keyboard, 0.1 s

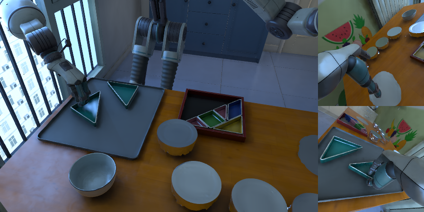R -299 561 754, 7 100 -6, 78 -10 -62, 14, tips 21 40 153, 30 75 154, 6 75 154. L 524 366 506, 0 100 0, 53 0 85, 119, tips 21 13 152, 30 -130 154, 6 -130 154. Camera 596, 1 62 79, 100 -2 0

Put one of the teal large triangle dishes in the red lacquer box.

R> f2 w1
